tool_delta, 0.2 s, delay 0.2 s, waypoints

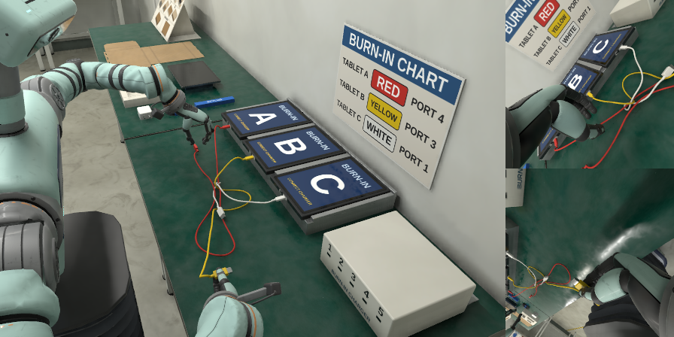R -58 601 507, -23 0 97, 0 100 0, 2, tips 12 32 104, 15 47 105, 4 47 105. L -148 587 969, 0 100 0, -98 0 -20, 20, tips 13 -23 104, 18 -55 105, 3 -56 105. Base. Camera 720, 0 58 82, 100 0 0

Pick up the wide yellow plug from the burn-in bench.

R499499503499499500498t502525488i501483492m500492496 L497501501500501500501t500500500i500500500m500500500
